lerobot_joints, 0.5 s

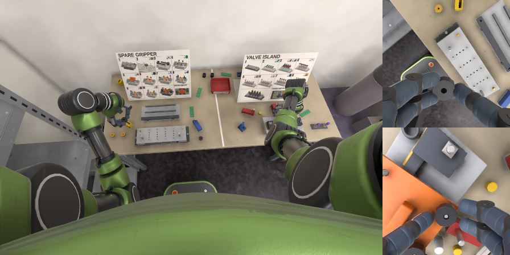R joints 34 29 52 -32 -90 -74, 503 -553 93, 8 8 -99, 73 67 11, 27, tips 0 -23 145, 12 22 146, -12 22 146. L joints 16 -3 134 34 -104 139, 428 258 322, 0 0 -100, 75 -66 0, 14, tips 0 16 145, 12 -15 147, -12 -15 146. Torso joints 844. Base. Head -4 67. Camera 92 -5 965, 39 -3 -92, -7 -100 0
{"right_j1.pos": 33.6, "right_j2.pos": 28.8, "right_j3.pos": 52.3, "right_j4.pos": -32.3, "right_j5.pos": -90.2, "right_j6.pos": -73.7, "right_grip.pos": 22, "right_thumb_x.pos": 0.0, "right_thumb_y.pos": -22.6, "right_thumb_z.pos": 145.1, "right_index_x.pos": 11.5, "right_index_y.pos": 22.1, "right_index_z.pos": 146.2, "right_middle_x.pos": -11.5, "right_middle_y.pos": 21.5, "right_middle_z.pos": 146.0, "left_j1.pos": 16.3, "left_j2.pos": -2.5, "left_j3.pos": 133.7, "left_j4.pos": 34.1, "left_j5.pos": -104.1, "left_j6.pos": 139.0, "left_grip.pos": 11, "left_thumb_x.pos": 0.0, "left_thumb_y.pos": 15.8, "left_thumb_z.pos": 145.5, "left_index_x.pos": 11.5, "left_index_y.pos": -15.4, "left_index_z.pos": 146.8, "left_middle_x.pos": -11.5, "left_middle_y.pos": -15.2, "left_middle_z.pos": 146.1, "t1.pos": 843.6, "forward.pos": 0.0, "left.pos": 0.0, "turn_left.pos": 0.0, "pan.pos": -4.1, "tilt.pos": 66.7}

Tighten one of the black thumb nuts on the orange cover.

{"right_j1.pos": 34.2, "right_j2.pos": 20.9, "right_j3.pos": 64.5, "right_j4.pos": -29.0, "right_j5.pos": -65.9, "right_j6.pos": -120.3, "right_grip.pos": 16, "right_thumb_x.pos": 0.0, "right_thumb_y.pos": -18.6, "right_thumb_z.pos": 145.1, "right_index_x.pos": 11.5, "right_index_y.pos": 18.1, "right_index_z.pos": 146.2, "right_middle_x.pos": -11.5, "right_middle_y.pos": 17.5, "right_middle_z.pos": 146.0, "left_j1.pos": 16.2, "left_j2.pos": -2.5, "left_j3.pos": 133.6, "left_j4.pos": 34.1, "left_j5.pos": -104.1, "left_j6.pos": 139.0, "left_grip.pos": 0, "left_thumb_x.pos": 0.0, "left_thumb_y.pos": 4.5, "left_thumb_z.pos": 141.3, "left_index_x.pos": 11.5, "left_index_y.pos": -4.3, "left_index_z.pos": 142.6, "left_middle_x.pos": -11.5, "left_middle_y.pos": -6.9, "left_middle_z.pos": 143.0, "t1.pos": 843.6, "forward.pos": -0.1, "left.pos": 0.0, "turn_left.pos": 0.0, "pan.pos": -4.1, "tilt.pos": 66.7}
